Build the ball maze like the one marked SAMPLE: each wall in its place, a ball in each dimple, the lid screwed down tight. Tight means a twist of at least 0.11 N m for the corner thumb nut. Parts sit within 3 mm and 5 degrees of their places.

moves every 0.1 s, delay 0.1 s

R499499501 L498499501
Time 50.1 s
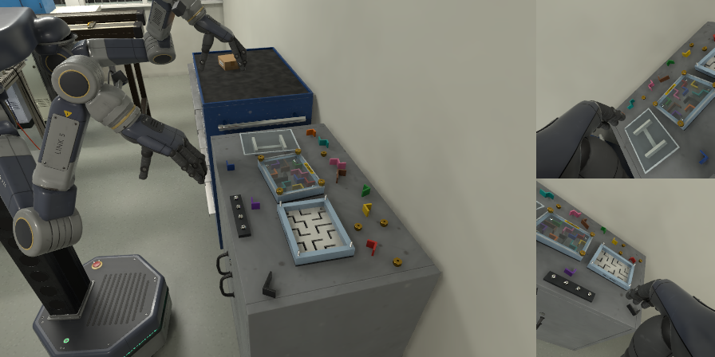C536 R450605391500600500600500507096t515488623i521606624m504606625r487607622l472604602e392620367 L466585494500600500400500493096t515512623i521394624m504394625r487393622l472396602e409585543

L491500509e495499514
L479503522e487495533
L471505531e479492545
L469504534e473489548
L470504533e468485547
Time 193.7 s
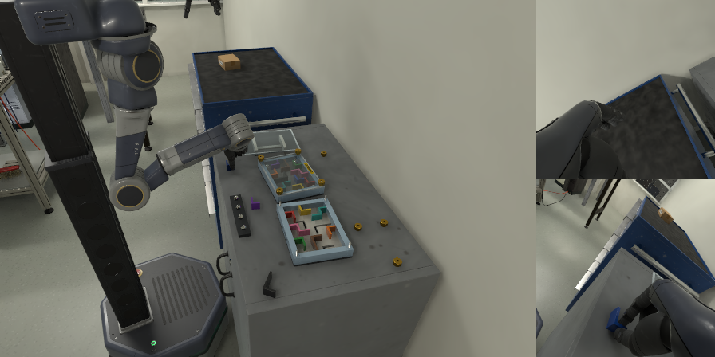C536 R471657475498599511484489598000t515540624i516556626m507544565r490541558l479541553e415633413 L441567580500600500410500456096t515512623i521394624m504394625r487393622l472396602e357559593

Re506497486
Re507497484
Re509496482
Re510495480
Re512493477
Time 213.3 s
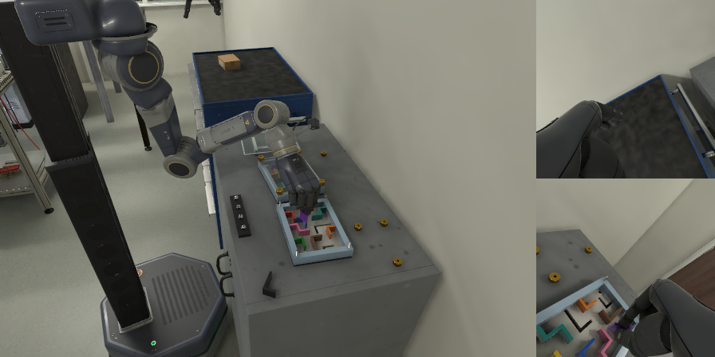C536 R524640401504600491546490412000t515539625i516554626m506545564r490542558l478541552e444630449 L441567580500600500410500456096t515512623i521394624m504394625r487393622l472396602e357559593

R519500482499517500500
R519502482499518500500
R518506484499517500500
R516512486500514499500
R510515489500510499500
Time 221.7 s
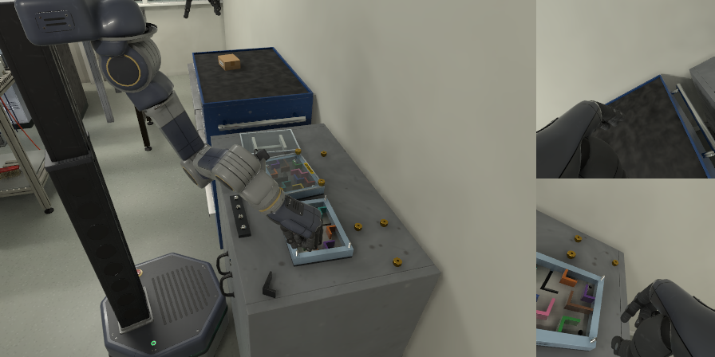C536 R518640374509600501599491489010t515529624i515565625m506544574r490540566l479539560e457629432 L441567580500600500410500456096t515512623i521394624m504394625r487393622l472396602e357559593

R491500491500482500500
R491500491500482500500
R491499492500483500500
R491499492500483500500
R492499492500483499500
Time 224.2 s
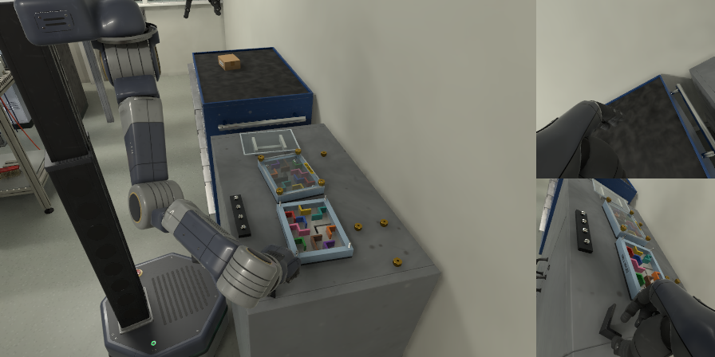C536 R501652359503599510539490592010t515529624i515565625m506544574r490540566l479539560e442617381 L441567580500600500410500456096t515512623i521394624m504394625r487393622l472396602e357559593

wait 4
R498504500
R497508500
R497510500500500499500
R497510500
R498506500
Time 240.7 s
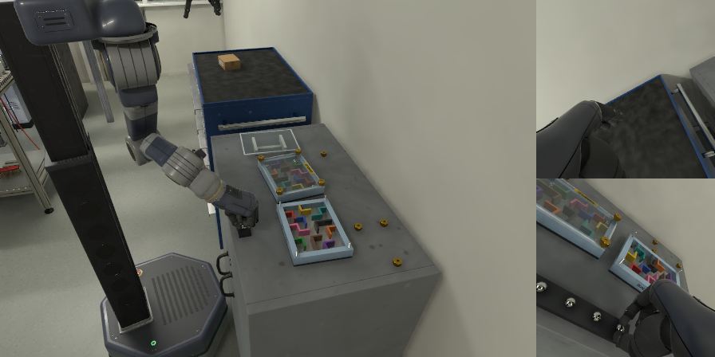C536 R483656406503600501599497515001t515536624i516559625m507544571r491540563l479540557e413629456 L441567580500600500410500456096t515512623i521394624m504394625r487393622l472396602e357559593

R500497498
R500494498m500500497r500501498l500501498
hold
hold
hold
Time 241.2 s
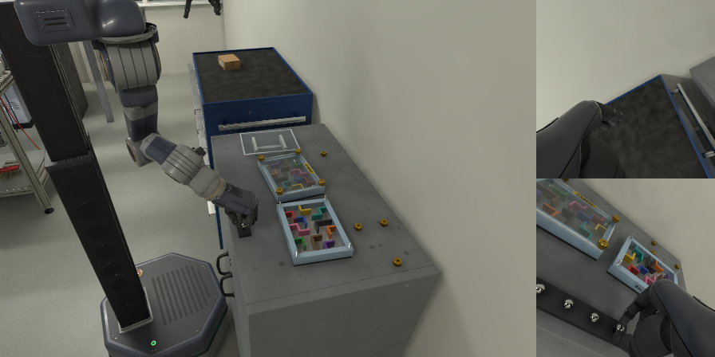C536 R483655405503600501599497515001t515536624i516559625m507544567r490541559l478541554e414629455 L441567580500600500410500456096t515512623i521394624m504394625r487393622l472396602e357559593

hold
Ri500498500
hold
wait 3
Rt500497500i500503500m500500502r500500501l501499501
Rt499491501i499508501m499499505r500498503l501498503
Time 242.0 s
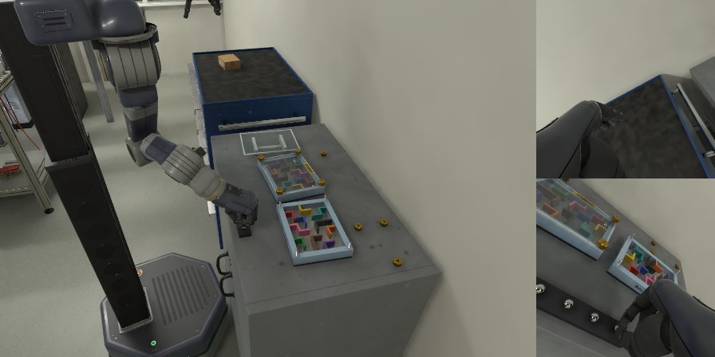C536 R483655406503600501599497515000t516541623i516555624m507544566r490541559l478541554e414629455 L441567580500600500410500456096t515512623i521394624m504394625r487393622l472396602e357559593

Rt499487501i499511501m499501504r500499507l500499502
Ri499509501m500501504l500500502
R500500499t500494501m500500502l500500502
Rm500500502
Rm500499501l500500502
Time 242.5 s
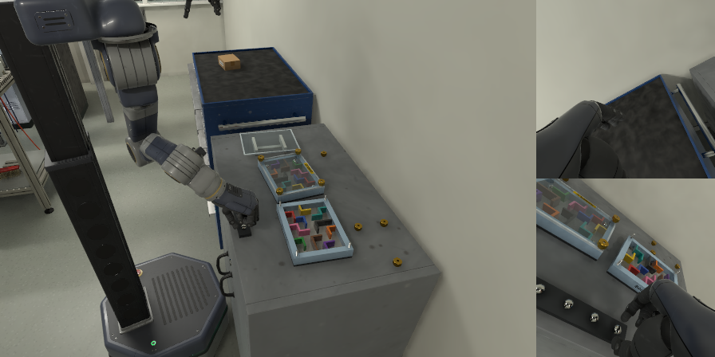C536 R484655406503600501599497515013t515527624i515566625m506544573r490540566l478539558e414629455 L441567580500600500410500456096t515512623i521394624m504394625r487393622l472396602e357559593

Rm500499501
R499503498m500499501
R499505498l501500501
R499506499
R499505500
hold
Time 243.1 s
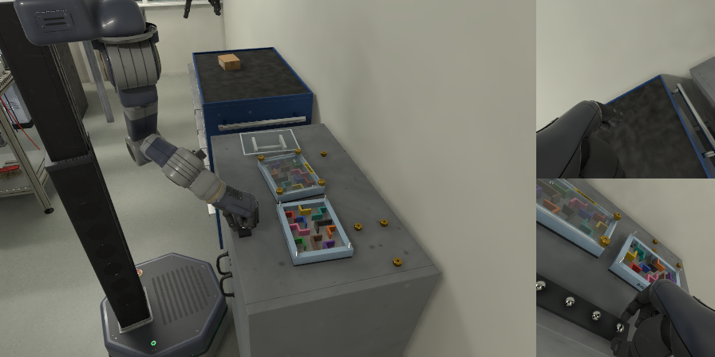C536 R483657405503600501599497515013t515527625i515566625m506543574r490540566l479539559e413629456 L441567580500600500410500456096t515512623i521394624m504394625r487393622l472396602e357559593

R500501499
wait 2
Rt500501500i500496500
hold
Ri500496500
Ri500495500
Ri500494500
Ri501494500
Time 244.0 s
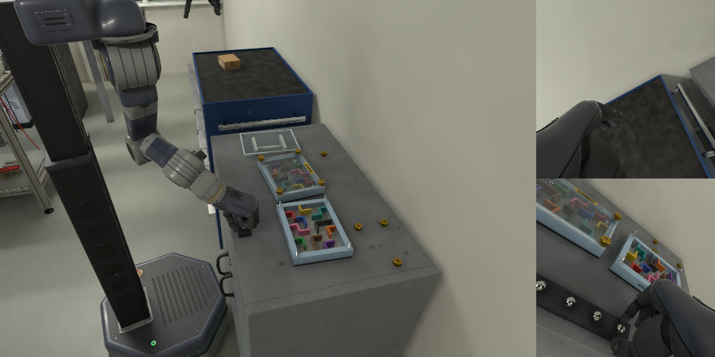C536 R484657406503600501599497515011t515527625i515562626m506543574r490540566l479539559e413628456 L441567580500600500410500456096t515512623i521394624m504394625r487393622l472396602e357559593

R499501498500500500500i501493500
Rt500502499i501495499
R499502499t501506499i501493498m500500499r500500499l500500499
R499502499t501509498i501492497m500500497r500500497l500500497
hold
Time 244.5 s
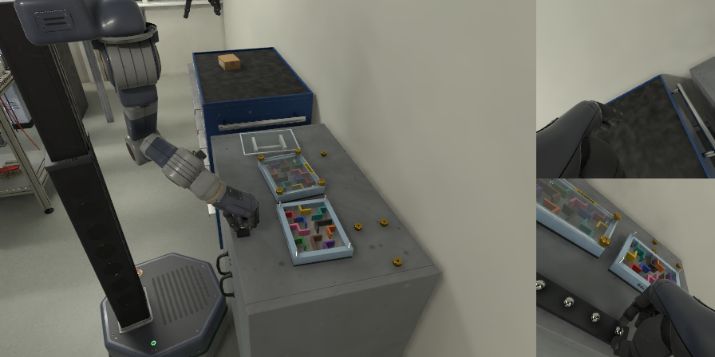C536 R484657405504600500599496515007t515529624i516558626m506544573r490540566l479539559e413628456 L441567580500600500410500456096t515512623i521394624m504394625r487393622l472396602e357559593

Rm500500497r500500497l501500497
R498501499m500500497r500500497
Rm500500497r500500497l500500498
hold
Rm500500497r500500497l500501498
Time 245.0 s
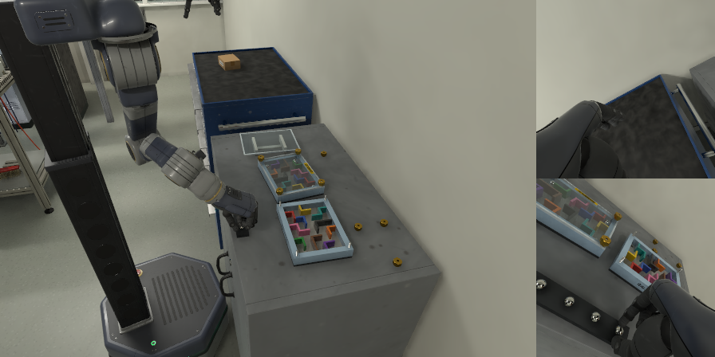C536 R483657406503600500599497515007t515529624i516558626m506544568r490540560l479540554e413628456 L441567580500600500410500456096t515512623i521394624m504394625r487393622l472396602e357559593

hold
hold
Rm500501498r500501499l500501499
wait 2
R499500500i501493497r500501500
R498499500t500504499i500498498m500499503r500500502l500500502
R497499500t500501500i500504499m500499504r500499506l501498505
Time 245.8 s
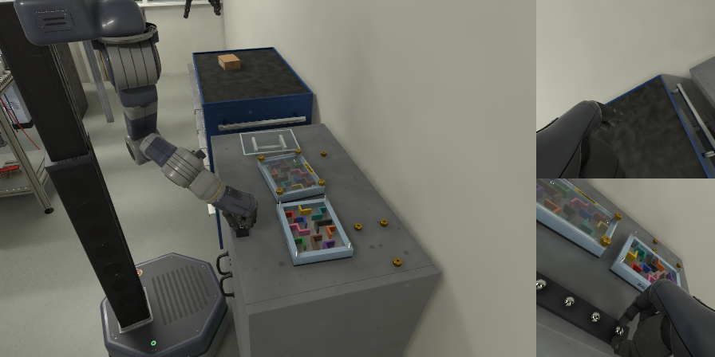C536 R483657406503600501599497515008t515529624i516558626m507545565r490541558l478541552e413628456 L441567580500600500410500456096t515512623i521394624m504394625r487393622l472396602e357559593

R496499500t500499500i499507500m500499508l500499503
Rr500500504l500499502
Rm500499504r500500502l500500502
Ri500501500m500500502r500500502
hold
Rt500504500i500496500l500499502
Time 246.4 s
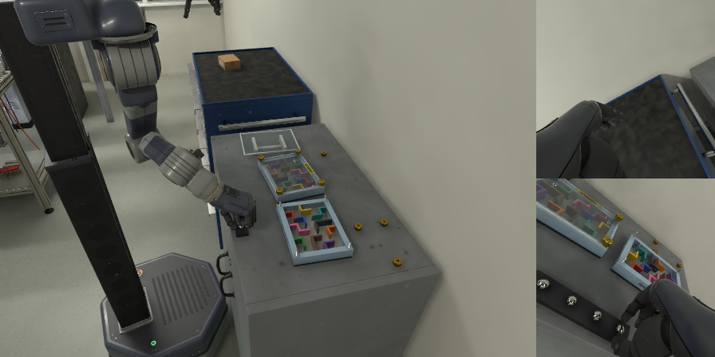C536 R482656406503600500599497515011t515528624i515565625m507543574r491540566l479540558e413628457 L441567580500600500410500456096t515512623i521394624m504394625r487393622l472396602e357559593

Rt500505500i500495500
Ri500495500
Rt500504500i501495500
Rt500504500i501495500
Rt500499500
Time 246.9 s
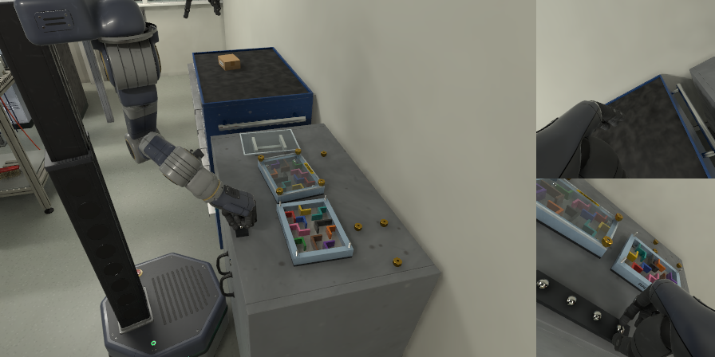C536 R482656406503600500599497515003t515533625i516559626m507544574r490540566l478539560e413628457 L441567580500600500410500456096t515512623i521394624m504394625r487393622l472396602e357559593

Rt500502499i500497499m500500499r500500499l500500499
Rm500500497r500501498l500501498
Rt500506499i500497499
Rt500505499m500500497r500501498l501501498
hold
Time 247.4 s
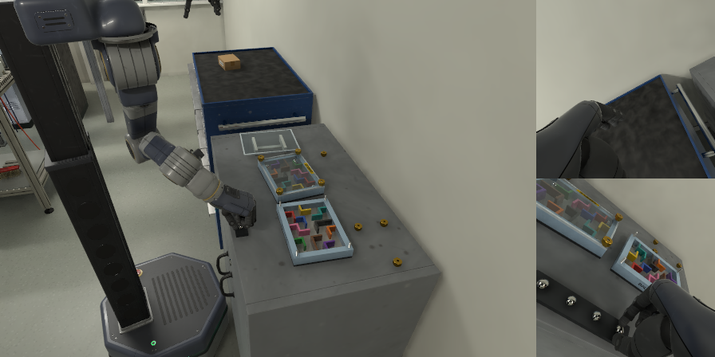C536 R482656406503600500599497515003t515533624i516558626m507544572r490541564l478540558e413628457 L441567580500600500410500456096t515512623i521394624m504394625r487393622l472396602e357559593

hold
R500502499
R500503499
R500504499
R500505499
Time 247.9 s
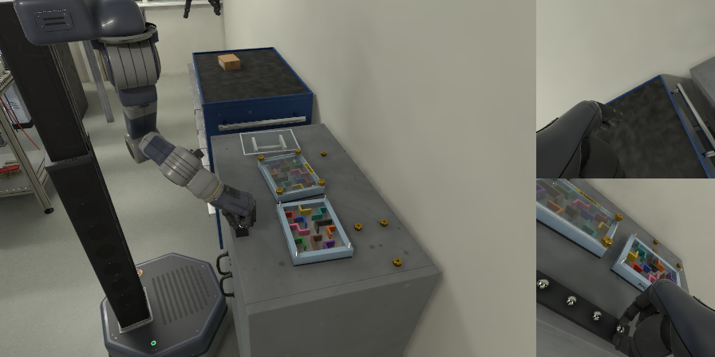C536 R482656406503600500599497515003t515533624i516558626m507544571r491541563l479540557e413628457 L441567580500600500410500456096t515512623i521394624m504394625r487393622l472396602e357559593

hold
hold
R500502498
R500500498
R500499498
hold
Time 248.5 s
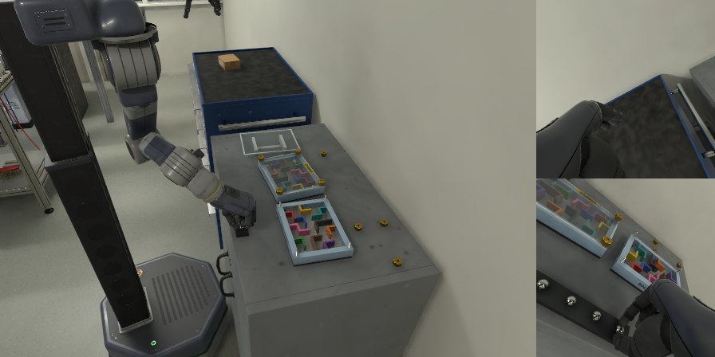C536 R482656406503600500599497515003t515533624i516558626m507544571r491541563l479540557e413628457 L441567580500600500410500456096t515512623i521394624m504394625r487393622l472396602e358559593

hold
R499498499
R500497499
R500498499
hold
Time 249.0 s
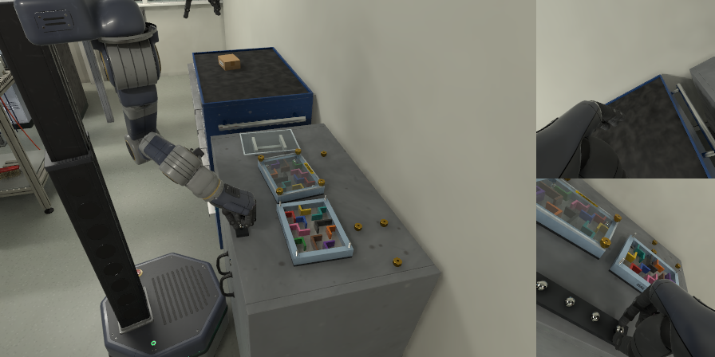C536 R482655406503600500599497515002t515533624i516558626m507544571r491541563l479540557e413628457 L441567580500600500410500456096t515512623i521394624m504394625r487393622l472396602e357559593

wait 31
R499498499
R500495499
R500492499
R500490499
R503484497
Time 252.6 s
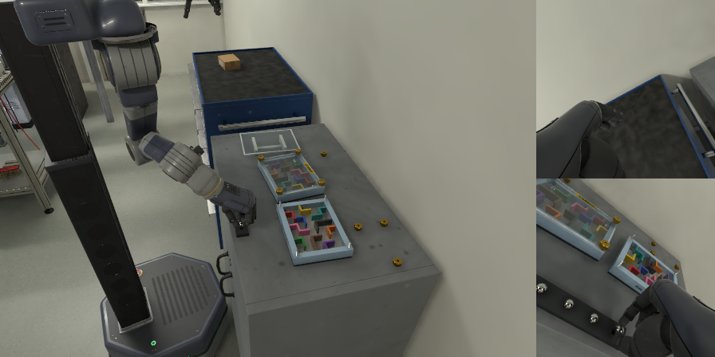C536 R482653406503600500599497515002t515533624i516558626m507544571r491541563l479540557e413629456 L441567580500600500410500456096t515512623i521394624m504394625r487393622l472396602e357559593

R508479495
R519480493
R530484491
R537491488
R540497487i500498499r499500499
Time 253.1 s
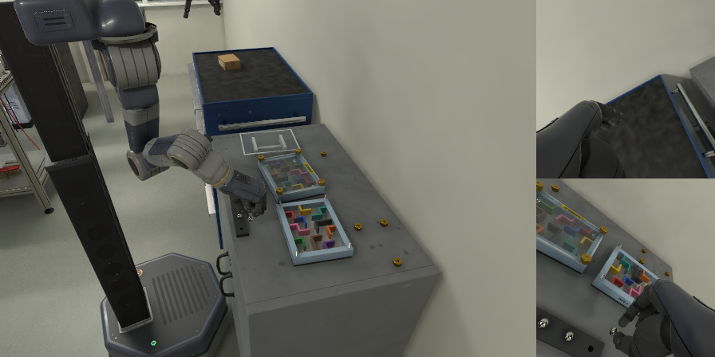C536 R493643403503600500599497515000t515536624i516556625m507544570r491541563l479540557e421635437 L441567580500600500410500456096t515512623i521394624m504394625r487393622l472396602e357559593

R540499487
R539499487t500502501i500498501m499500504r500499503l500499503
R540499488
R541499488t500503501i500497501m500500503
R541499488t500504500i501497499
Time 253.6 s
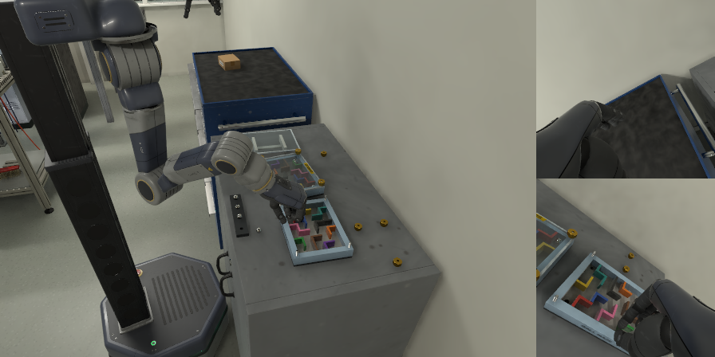C536 R515643396503600501599497515000t515538624i516554626m506543574r490540566l479539559e434634417 L441567580500600500410500456096t515512623i521394624m504394625r487393622l472396602e357559593

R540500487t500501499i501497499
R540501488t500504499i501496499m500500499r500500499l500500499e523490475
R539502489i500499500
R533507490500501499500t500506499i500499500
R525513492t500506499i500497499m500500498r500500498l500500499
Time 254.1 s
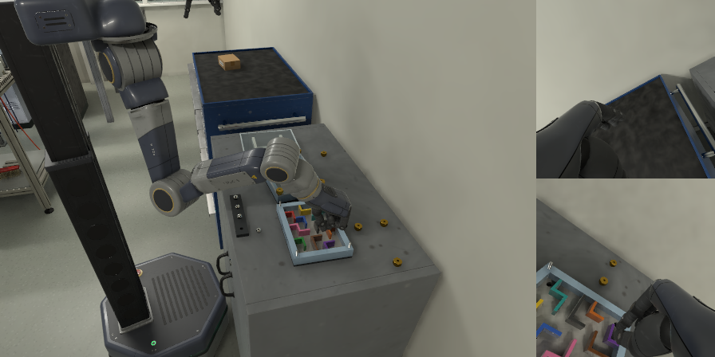C536 R538644390502600501599498515000t515539625i517551626m506544573r490540565l479539559e448629404 L441567580500600500410500456096t515512623i521394624m504394625r487393622l472396602e357559593

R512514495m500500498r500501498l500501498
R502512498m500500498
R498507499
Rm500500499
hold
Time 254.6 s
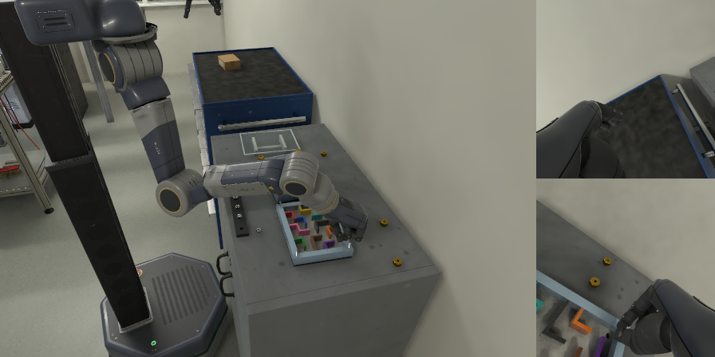C536 R543649389503600501599497514000t515541625i516552626m506544571r490541563l478540557e449628404 L441567580500600500410500456096t515512623i521394624m504394625r487393622l472396602e357559593

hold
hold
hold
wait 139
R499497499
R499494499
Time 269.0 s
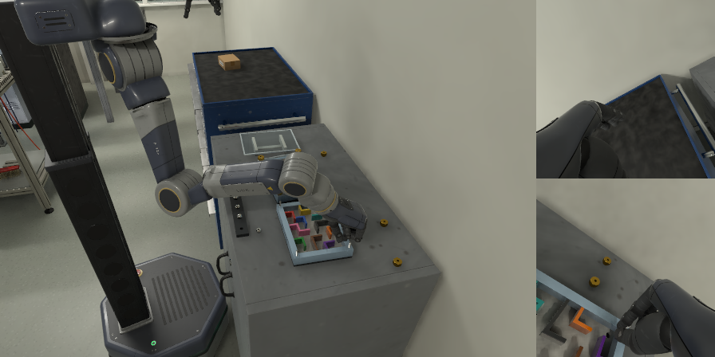C536 R543649388503600501599497514000t515541625i516552626m506544571r490541563l478540557e448628404 L441567580500600500410500456096t515512623i521394624m504394625r487393622l472396602e357559593

R499491499
R496490500
R484488504
R470489509
R460493512500500501500
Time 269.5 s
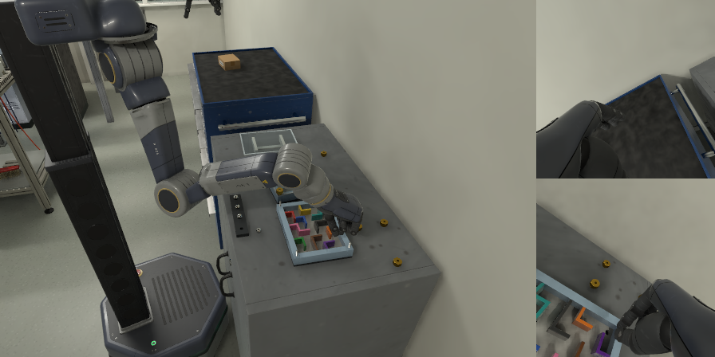C536 R538644390503600501599496514000t515541625i516552626m506544571r490541563l478540557e448629404 L442567580500600500410500456096t515512623i521394624m504394625r487393622l472396602e357559593

R456498513
R454500515500499501500
R454500515
R454500515500499502500
R454501515
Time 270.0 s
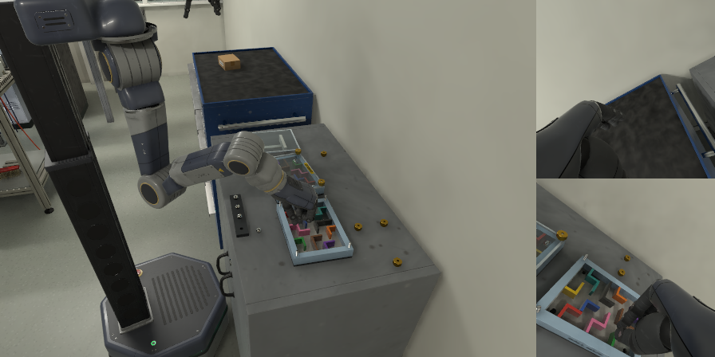C536 R512643398502600500599498515000t515541625i516552626m506544571r490541563l478540557e430635422 L441567580500600500410500456096t515512623i521394624m504394625r487393622l472396602e357559593

R455504515500500502500
R458509513500500502500
R469517508
R482521504
R492515501
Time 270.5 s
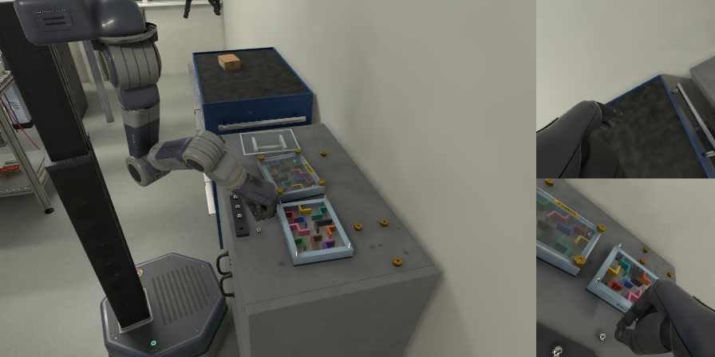C536 R493649405501600500599499515000t515541625i516552626m506544571r490541563l478540557e417633442 L441567580500600500410500456096t515512623i521394624m504394625r487393622l472396602e357559593

R497506499
hold
hold
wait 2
Rt500503499i500497499
Rt500494501i499509502m500500501
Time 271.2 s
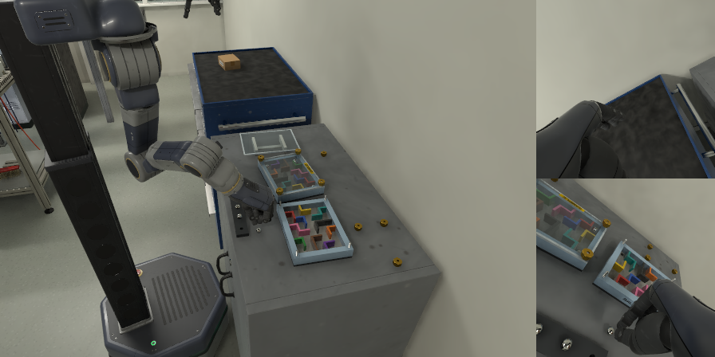C536 R493651405500600500599500515000t515541625i516552626m506544571r490541563l478540557e417633443 L441567580500600500410500456096t515512623i521394624m504394625r487393622l472396602e357559593

Rt500476503i498528503m500500502
Rt500465502i497541501m500500503r500499502l500499501
Rt501463499i500539497m500500503r500500502l500500502
Rt501469495i501524496
Rt500480496i501514497r500500501l500500502
